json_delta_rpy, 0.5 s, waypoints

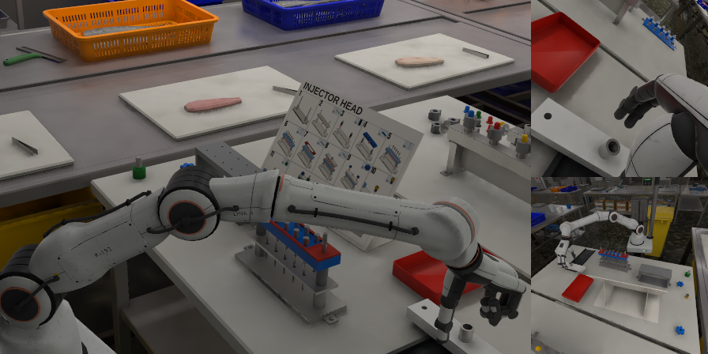R 644 -549 927, 0 1 -100, 98 -18 0, 102, tips 21 1 177, 34 126 178, 9 123 178, -14 57 94, -31 56 85. Base. Camera -441 -1088 1811, 63 63 -46, 72 -69 4

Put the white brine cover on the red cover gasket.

{"arm": {"position": {"x": 1.7, "y": 0.7, "z": -35.2}, "rotation": {"roll": -0.3, "pitch": -0.2, "yaw": 0.0}, "grip": 0.54, "thumb": {"thumb_x": 0.0, "thumb_y": 16.3, "thumb_z": 0.1}, "index": {"index_x": 0.0, "index_y": -10.0, "index_z": 0.1}, "middle": {"middle_x": 0.0, "middle_y": -7.5, "middle_z": -0.5}, "ring": {"ring_x": 0.0, "ring_y": -0.1, "ring_z": -2.5}, "little": {"little_x": 1.0, "little_y": 0.0, "little_z": -2.5}}}
